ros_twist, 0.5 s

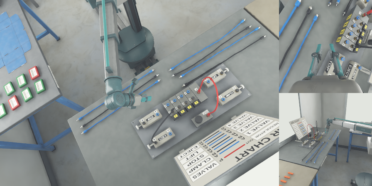R 821 -212 86, 2 58 -81, 81 46 35, 21. Base. Camera 1158 -243 1066, -36 1 -93, 51 84 -19

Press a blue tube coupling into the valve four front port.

twist: {linear: {x: -0.079, y: 0.047, z: -0.013}, angular: {x: 0.34, y: 0.50, z: -0.42}}
gripper: {position: 0.021}
cmd_vel: {linear: {x: 0.000, y: 0.000}, angular: {z: 0.000}}
